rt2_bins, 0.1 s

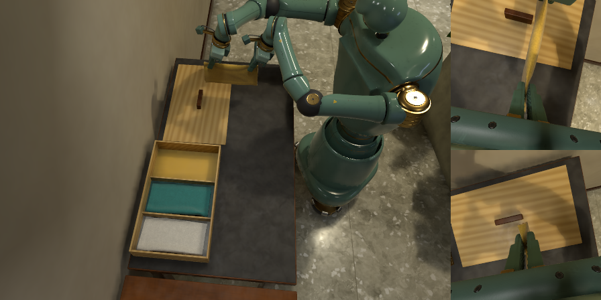R 675 -207 977, 30 -10 -95, -32 -95 0, 7. L 523 -155 977, 35 -12 -93, -32 -95 0, 6. Base. Camera 845 764 1958, -12 -50 -86, -97 23 0

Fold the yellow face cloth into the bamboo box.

0 128 128 128 128 128 128 237 128 128 128 128 128 128 238 135 135 128
